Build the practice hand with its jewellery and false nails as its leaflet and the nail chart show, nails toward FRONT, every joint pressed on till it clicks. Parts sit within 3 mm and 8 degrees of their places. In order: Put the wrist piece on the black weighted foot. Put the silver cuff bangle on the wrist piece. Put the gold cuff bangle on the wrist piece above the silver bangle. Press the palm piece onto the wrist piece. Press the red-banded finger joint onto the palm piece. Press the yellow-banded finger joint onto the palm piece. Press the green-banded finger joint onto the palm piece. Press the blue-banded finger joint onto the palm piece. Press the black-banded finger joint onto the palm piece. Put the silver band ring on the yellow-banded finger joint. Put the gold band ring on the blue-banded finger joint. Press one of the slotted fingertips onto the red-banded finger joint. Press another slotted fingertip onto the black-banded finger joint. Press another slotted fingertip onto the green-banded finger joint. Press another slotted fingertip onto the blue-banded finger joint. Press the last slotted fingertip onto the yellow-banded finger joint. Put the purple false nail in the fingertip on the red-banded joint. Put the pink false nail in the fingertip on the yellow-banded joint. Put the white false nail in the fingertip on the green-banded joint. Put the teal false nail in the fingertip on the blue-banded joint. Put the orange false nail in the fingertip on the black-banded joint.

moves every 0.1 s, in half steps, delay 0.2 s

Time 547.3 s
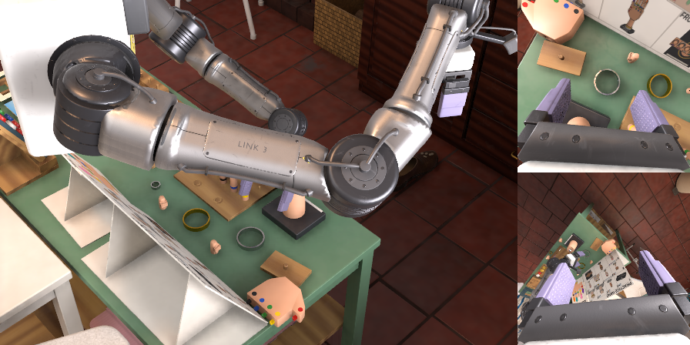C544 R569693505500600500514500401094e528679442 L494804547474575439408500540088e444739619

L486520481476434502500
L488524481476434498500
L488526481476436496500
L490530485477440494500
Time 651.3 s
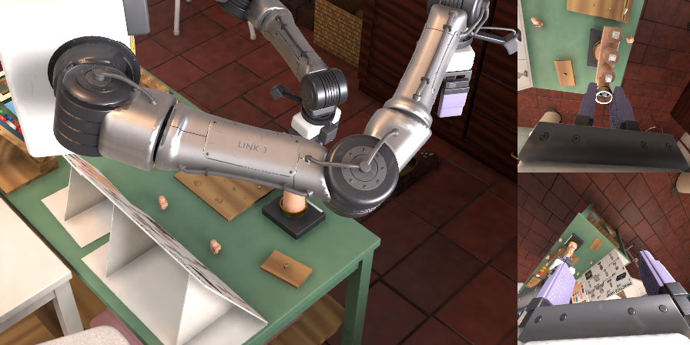C544 R569693505500600500514500401094e528680442 L520769555486598515574500567022e486710619

hold
L498502502
L498502502498500498500
L498504500496500496500
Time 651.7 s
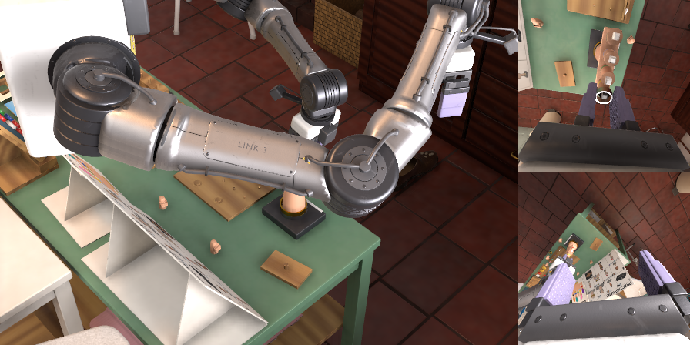C544 R569693505500600500514500401094e528680442 L520770555486598515574500568022e486710619

L500506500491500493500
L502506500487500489500
L500508500484500485500
L500508500484500485500
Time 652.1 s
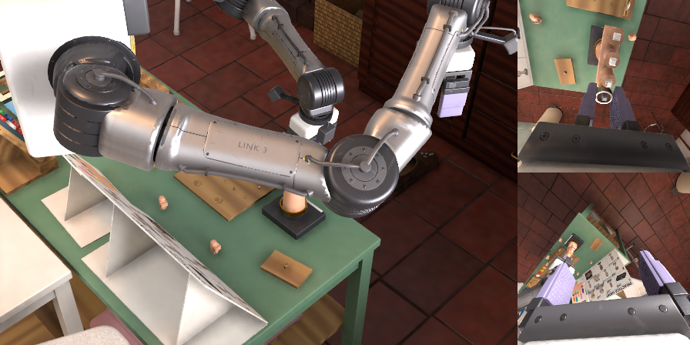C544 R569693505500600500514500401094e528680442 L520771555491599509574501568022e483711622

L500510500491500491500
L500510500496500496500
L500512500
L500514500
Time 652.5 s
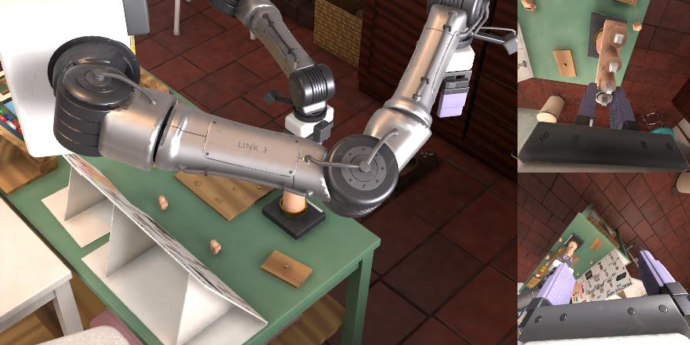C544 R569693505500600500514500401094e528680442 L520773555498600502574500567022e480712625

L500512500500500498500
L500512500
L498512500
L500512498498500500500
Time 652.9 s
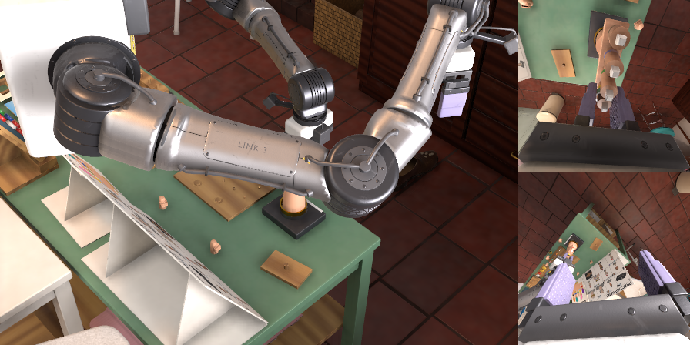C544 R569693505500600500514500401094e528680442 L520775555499600502574500568022e479713624

L500510500498500498500
L500512500
L498514500
L500500500
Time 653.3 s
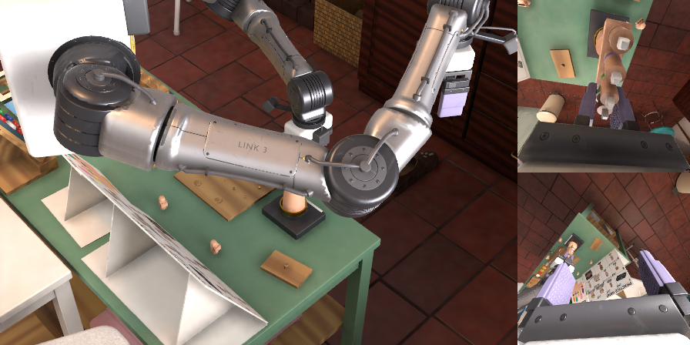C544 R569693505500600500514500401094e528680442 L520777555500600501574500567022e479714624

hold
hold
hold
hold
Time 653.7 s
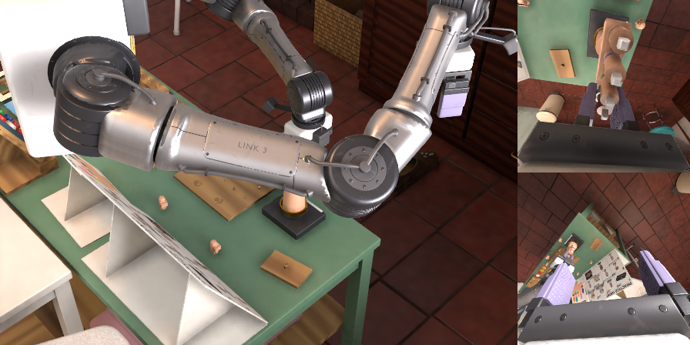C544 R569693505500600500514500401094e528680442 L520777555500600501574500568022e479714624

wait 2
L498504500
L498508500498500500500
L500512500
L500512500
L500510498
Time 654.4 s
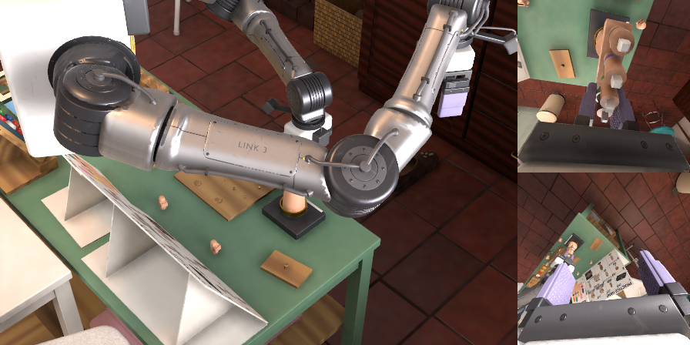C544 R569693505500600500514500401094e528680442 L519779555499600500574500568022e478715624

hold
L500502500
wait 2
L500502500500500500514
L500502500500500500511
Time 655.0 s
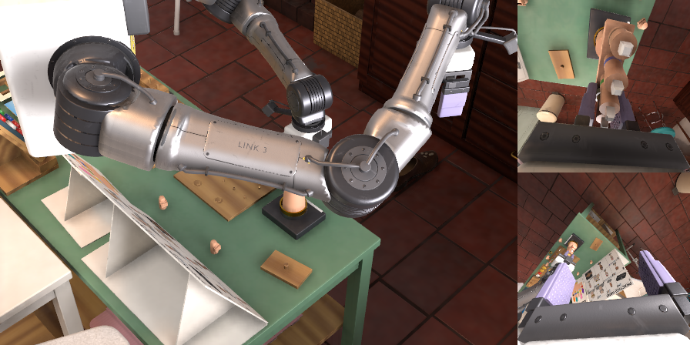C544 R569693505500600500514500401094e528680442 L520780555500600500574501568022e478715624

hold
hold
hold
hold
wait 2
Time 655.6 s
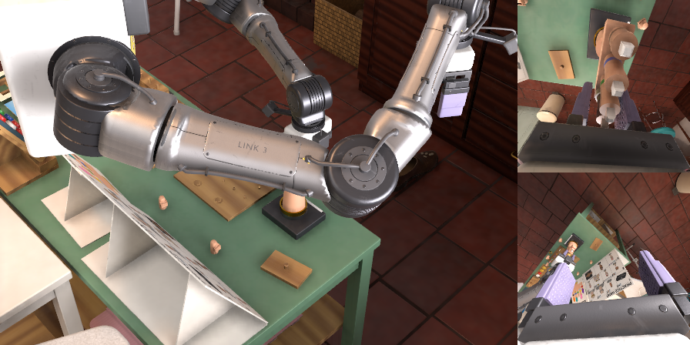C544 R569693505500600500514500401094e528680442 L519780555500600500574501568033e478715624

L500474498
L500448498500500498509
L500436502500502498500
L497440508500504500500
L492448519498510500500
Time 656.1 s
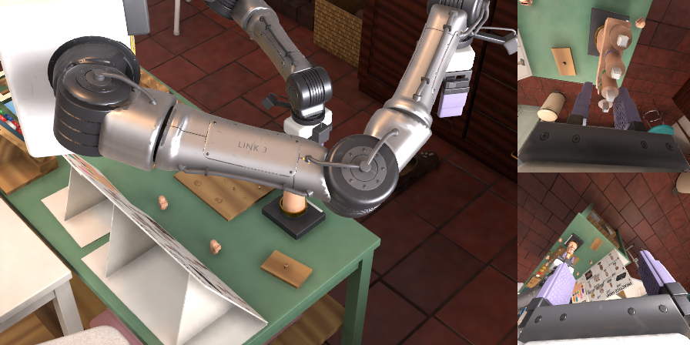C544 R569693505500600500514500401094e528680442 L519771555500600500574500567033e479712626

L487460531498518498500
L482476544496528496500
L479490552494534497500
L474506561494538497500
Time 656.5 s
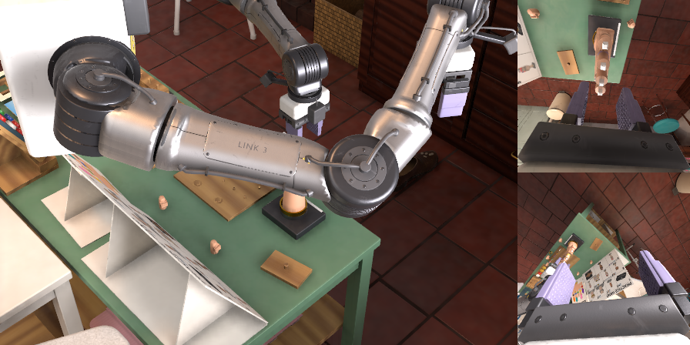C544 R569693505500600500514500401094e528680442 L517763561502600498582500557042e476707634

L472516565494542497500
L474526559494538499500
L477534553494534499500
L477552551494534499500
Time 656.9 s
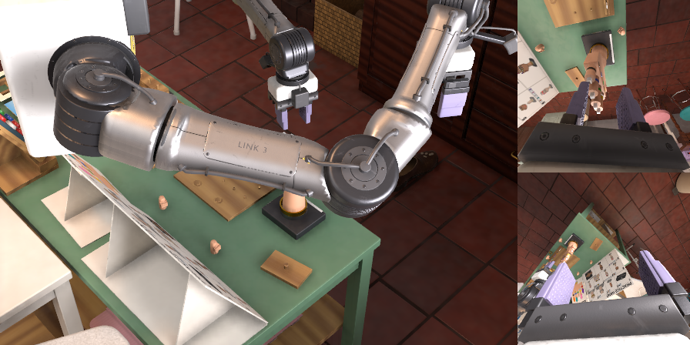C544 R569693505500600500514500401094e528680442 L511765574503600492595500532042e466702645

L475572555492536499500e460494524
L472586559492538499500e464498520
L472590563492540499500
L470592565492542501500
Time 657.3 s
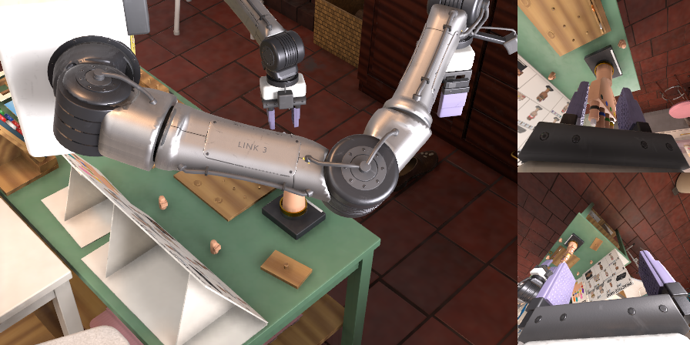C544 R569693505500600500514500401094e528680442 L506779585501599486600500505042e457701650

L470590565492542501500
L470590567492542501500
L468590567492542501500
L468588565494540503500
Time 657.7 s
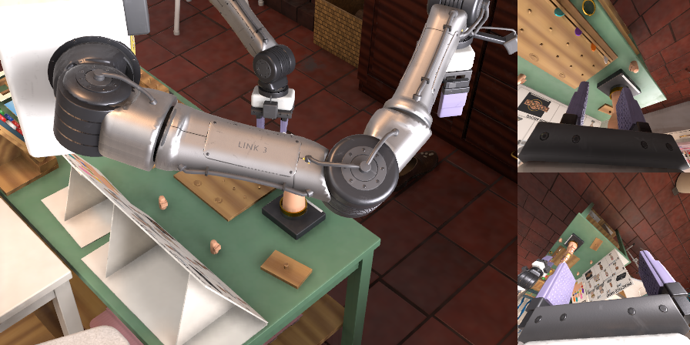C544 R569693505500600500514500401094e528680442 L499799599495598481597500475042e452703651

L472582561494538503500
L479568548494530501500
L485554534496522500500
L494542517500514500500
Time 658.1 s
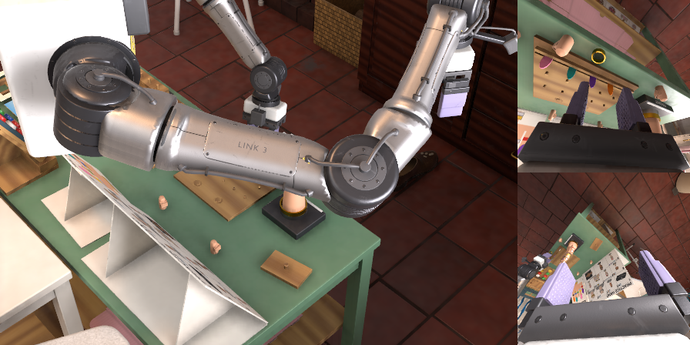C544 R569693505500600500514500401094e528680442 L493816612488597478587500451042e452709647

L499532506
L500518502
hold
L500500500
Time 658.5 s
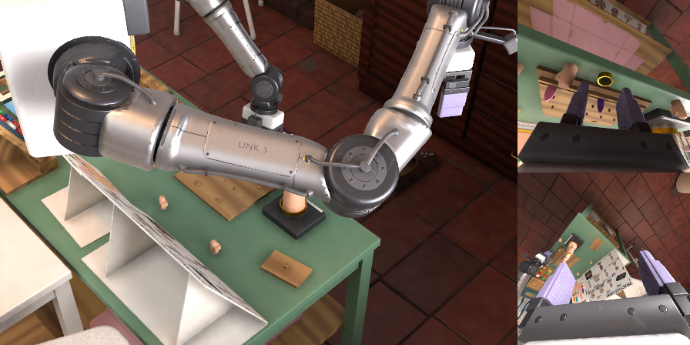C544 R569693505500600500514500401094e528680442 L492823615486597479584500445042e452714644

hold
L500502498
L502512498498500502500
L504522496
L502524496
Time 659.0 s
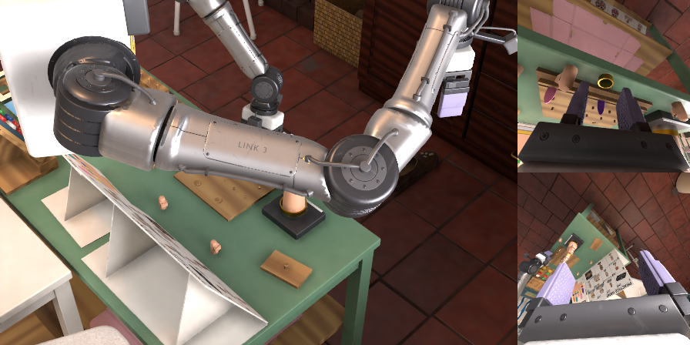C544 R569693505500600500514500401094e528680442 L492824615486597479584500445042e453715643

L500520500
L500512500
hold
hold
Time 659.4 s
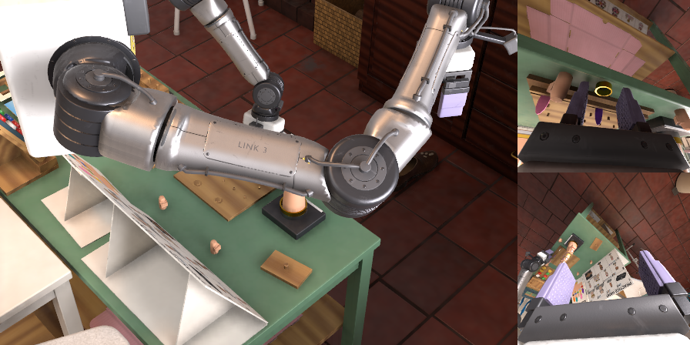C544 R569693505500600500514500401094e528680442 L492828614485596478584500445042e454718640

L500500502502500500460
L500500502502500500460
L500500500500500500460
L500500500500500500460
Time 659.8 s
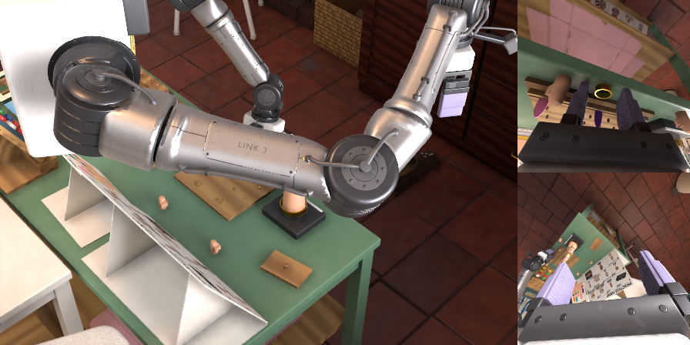C544 R569693505500600500514500401094e528680442 L492829614486597479584500445042e454718640

hold
hold
hold
hold
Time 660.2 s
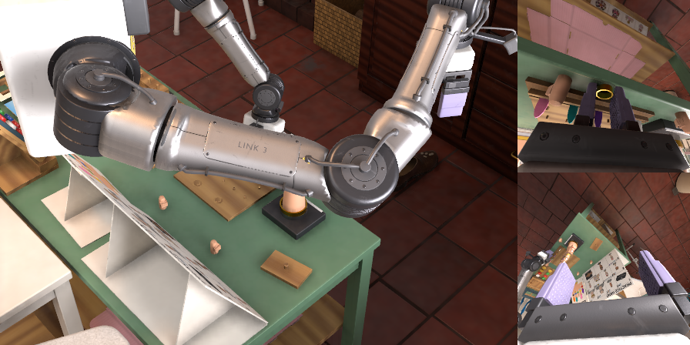C544 R569693505500600500514500401094e528680442 L492829614486597479584500445022e454718640

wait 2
L500484496500498500500e503484512
L501464492500494500500
L512442477502482500500
L518428458504468498500
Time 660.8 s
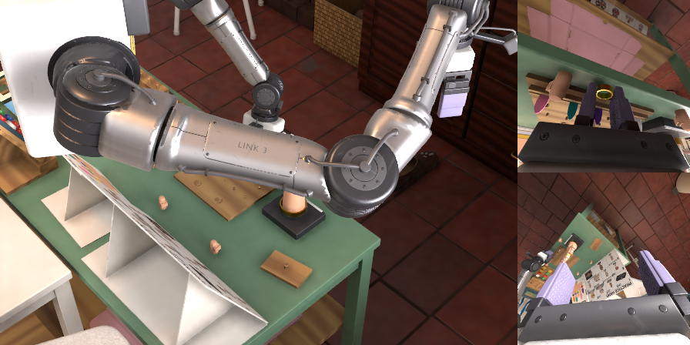C544 R569693505500600500514500401094e528680442 L492825613486597479585500447022e454715643

L524414441506458497500
L524404437506454499500
L526398433506452499500
L528398433508450499500
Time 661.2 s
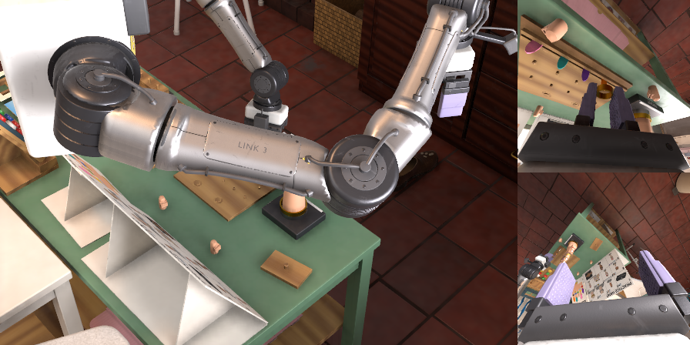C544 R569693505500600500514500401094e528680442 L497807602493598480596501473022e453706649

L527400431508450499500
L528400433508452499500
L526400433506452501500e529486493
L526400433506450503500
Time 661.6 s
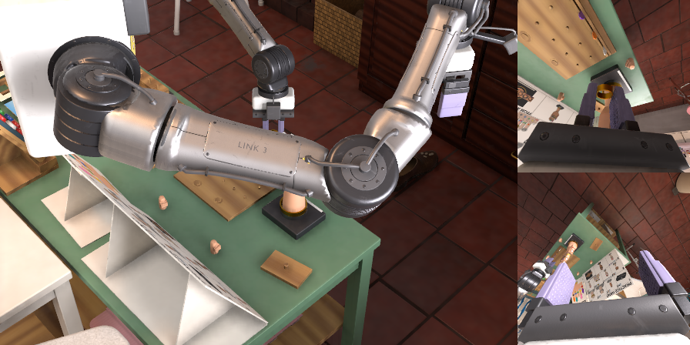C544 R569693505500600500514500401094e528680442 L503786588501599485600500508022e454702650

L529404427508446503500
L529414423509444505500
L526436421509444505500
L523462429507448505500
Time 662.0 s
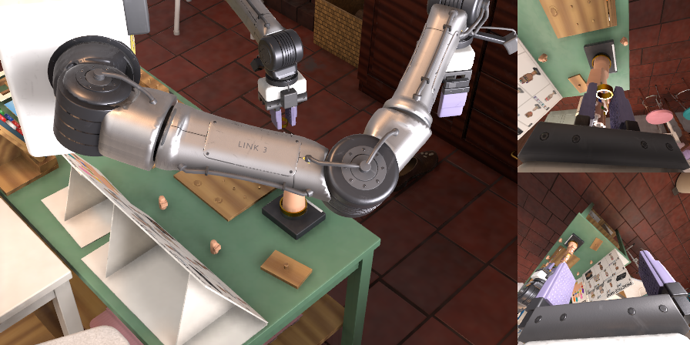C544 R569693505500600500514500401094e528680442 L509766573504600491589501546022e464702645

L515494452504464504500
L508518479502482502500
L502520496
hold
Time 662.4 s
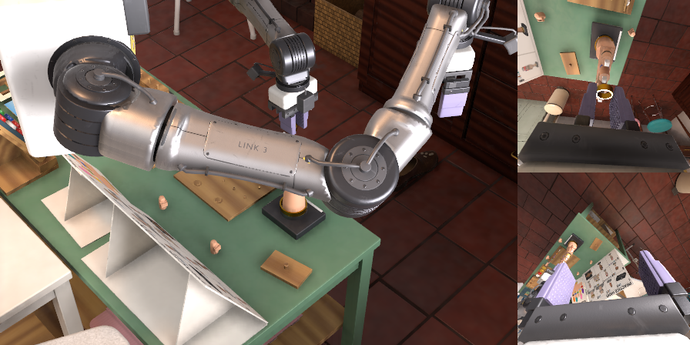C544 R569693505500600500514500401094e528680442 L513763563503600496574501568022e472707637

hold
hold
L500508500
L500514502
L498518502
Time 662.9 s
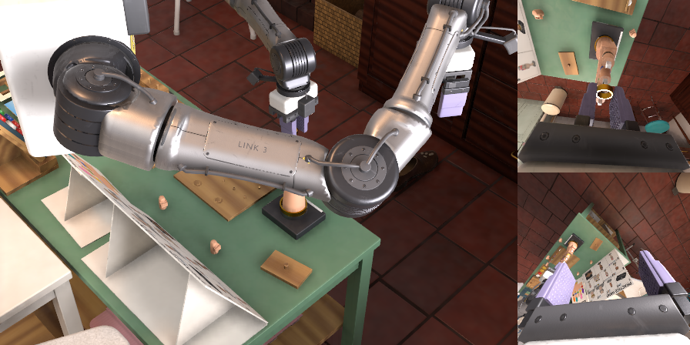C544 R569693505500600500514500401094e528680442 L513764563503600496573501568022e472707637

L498516502
hold
L500502500
hold
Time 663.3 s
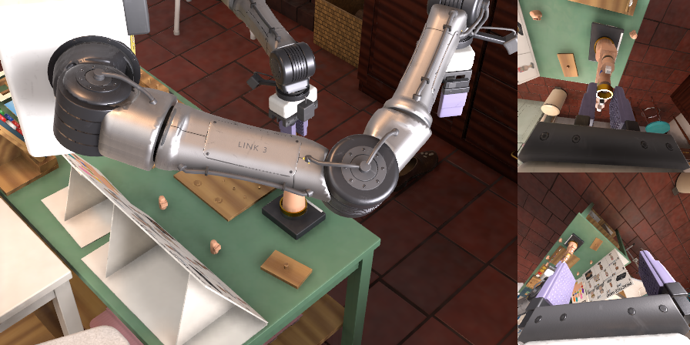C544 R569693505500600500514500401094e528680442 L512767563503600496573501568022e471709636

hold
L500500500502500500500
L502502500
L502502498
L500504498
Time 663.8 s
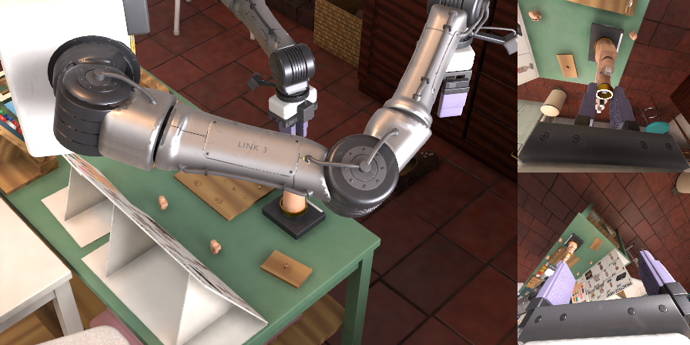C544 R569693505500600500514500401094e528680442 L513768563503600496573500568022e471709636

L500504500
hold
L498502502
hold
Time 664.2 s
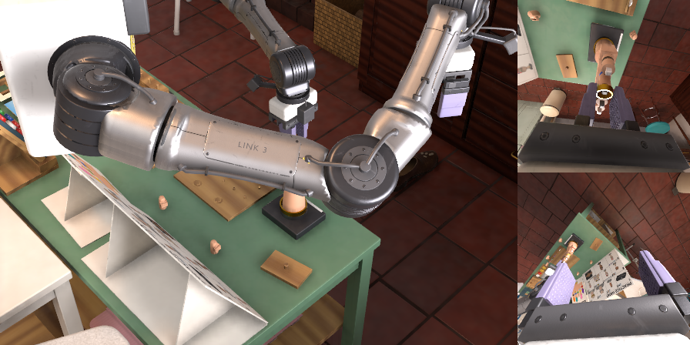C544 R569693505500600500514500401094e528680442 L513768563503600496573500568022e472709636

L498502502
L500502500498500498500
L500504500493500495500
L500506500489500491500
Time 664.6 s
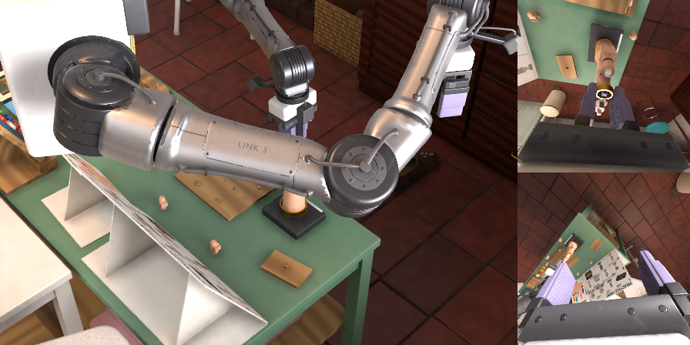C544 R569693505500600500514500401094e528680442 L512769563503600496573500568022e471709636

L498508502485500487500
L500508500484500485500
L500508500487500487500
L500508498
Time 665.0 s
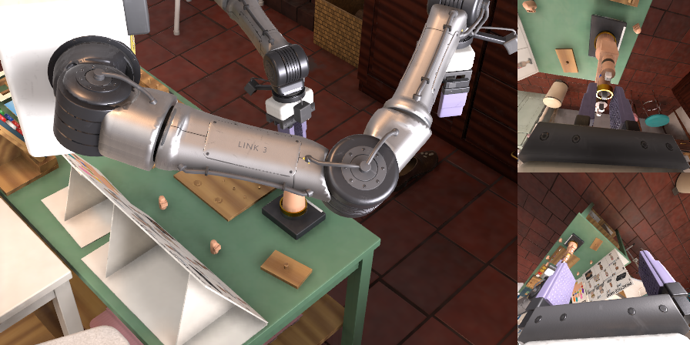C544 R569693505500600500514500401094e528680442 L512770563511598487573501568022e466710640

L500510500
L500512500498500498500
L500512500
L500512500
